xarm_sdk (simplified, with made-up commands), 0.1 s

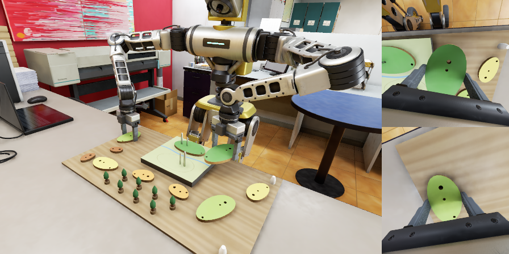R 318 -302 22, 0 0 -100, 8 100 0, 72. L 275 160 97, 0 0 -100, 27 96 0, 89. Base. Camera 894 417 496, -76 -50 -43, -56 82 4
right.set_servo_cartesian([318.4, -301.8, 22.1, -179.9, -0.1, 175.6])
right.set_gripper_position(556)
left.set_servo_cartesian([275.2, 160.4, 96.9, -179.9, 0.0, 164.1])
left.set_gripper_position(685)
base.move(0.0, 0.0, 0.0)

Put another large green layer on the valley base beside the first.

right.set_servo_cartesian([318.6, -302.0, 21.8, -180.0, -0.1, 175.6])
right.set_gripper_position(483)
left.set_servo_cartesian([302.4, 120.7, 123.3, -179.9, -0.2, 143.2])
left.set_gripper_position(603)
base.move(-0.2, 0.0, 0.0)
